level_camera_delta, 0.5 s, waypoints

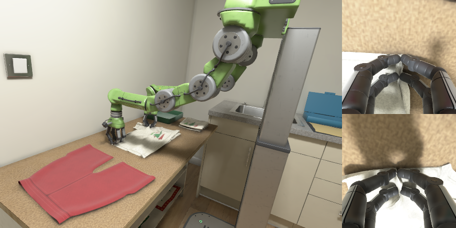R -108 453 1211, -1 100 0, 100 1 -3, 0, tips 18 -10 144, 18 5 142, -18 8 143, -18 -8 143. L -262 453 911, -1 100 0, -88 -1 48, 0, tips 19 9 144, 18 -5 142, -18 -7 143, -18 8 143. Base. Camera 466, 3 28 96, 100 -10 0

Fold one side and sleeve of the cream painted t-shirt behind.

R502494500500501501500t500527483i500465474m500462473r500538472 L502493499501500500500t500472482i500535475m500537473r500462473 B500500500
